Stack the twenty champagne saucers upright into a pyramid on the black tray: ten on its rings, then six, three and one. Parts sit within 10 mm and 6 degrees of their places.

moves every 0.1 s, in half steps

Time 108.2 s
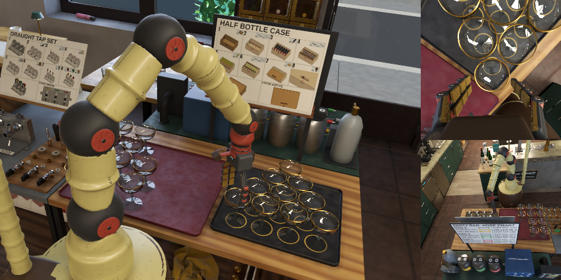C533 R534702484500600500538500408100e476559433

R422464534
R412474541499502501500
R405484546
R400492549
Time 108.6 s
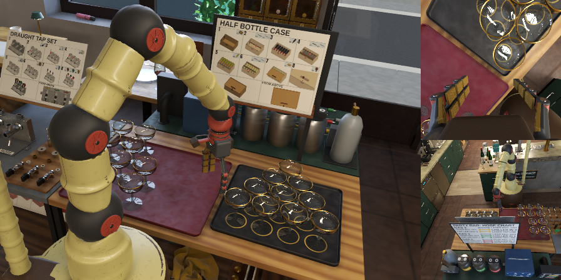C533 R515695492500600499537499407110e466556431

R397496551
R394500552
R394502552
R397504551
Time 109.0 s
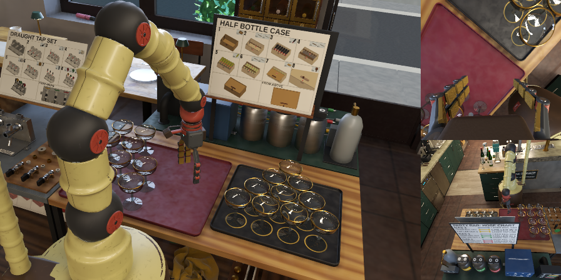C533 R496695501501600499537498407110e459555434

R400506551
R401508550
R404510547
R408510545
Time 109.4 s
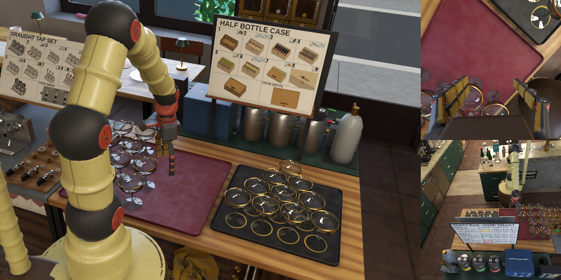C533 R472698513501600499537498407110e453556440

R415510544
R425510539501502501500
R439510530
R455510521
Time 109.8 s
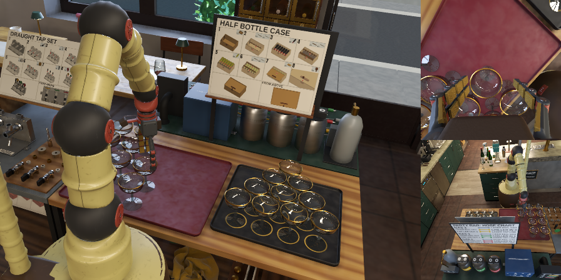C533 R456700522502600499537498407110e448559446

R476506511
hold
hold
hold
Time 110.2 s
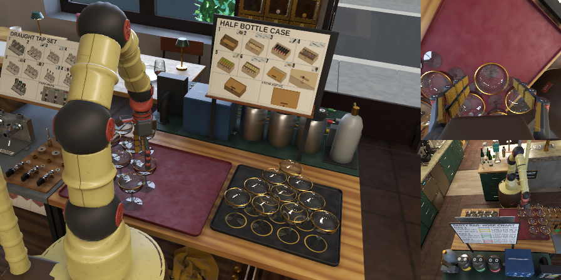C533 R452701523501600499536499407110e447559448

hold
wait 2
R504498498
hold
hold
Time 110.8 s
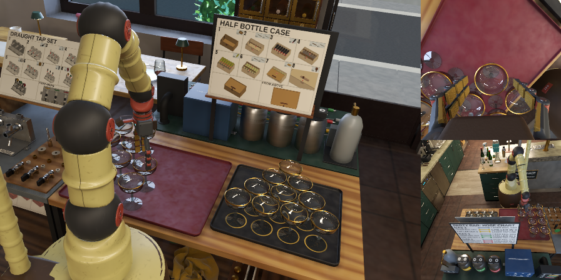C533 R453701524501600499537499407110e447559448

hold
R504510496
R505524494500500500490
R506524497
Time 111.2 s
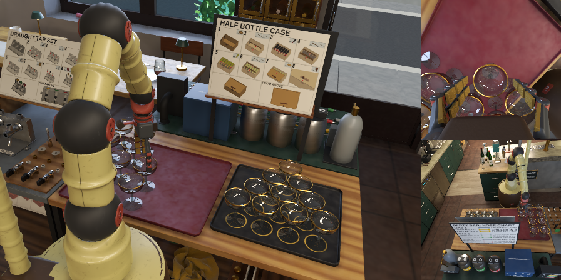C533 R453704523501600499536499407110e447561449

R504514498501500501479
R501506499
R501504496
hold
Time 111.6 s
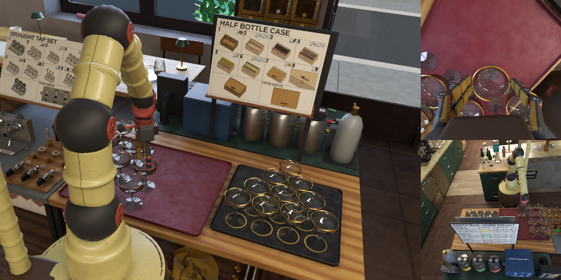C533 R454707523500600499536499407093e448562451

hold
R501498499500500500494
hold
R500498497500500500494
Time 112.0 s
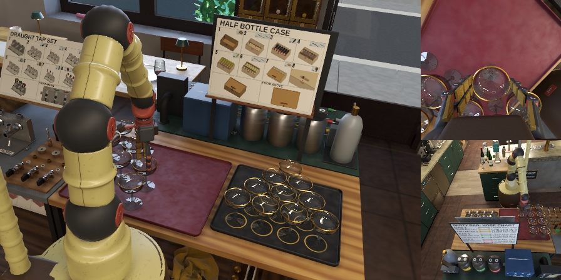C533 R454707523500600499536499407089e448562451

hold
hold
R503498497
hold
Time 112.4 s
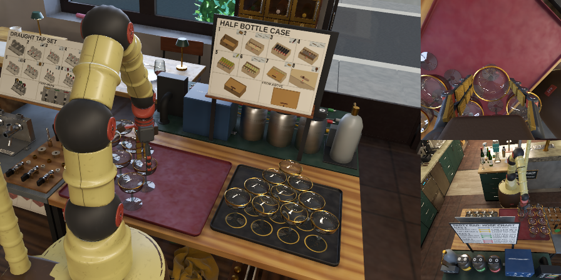C533 R454707523500600499536499407089e448562451

hold
R517480494
R535460489
R553444487
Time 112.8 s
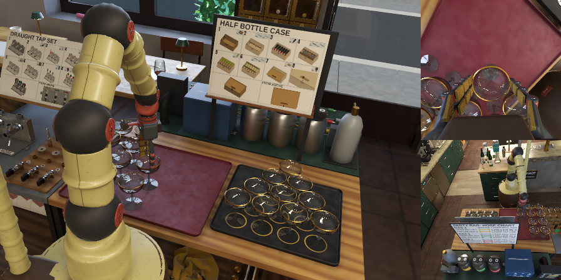C533 R458702522500600499537500407089e449560448

R566442479
R578444475
R585446470
R594446467
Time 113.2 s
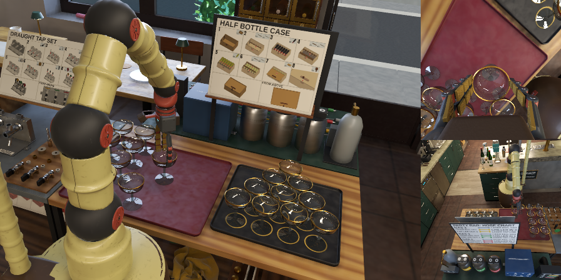C533 R475691517499600500537500407089e453556440

R596448464
R601450463
R602450461
R602454461
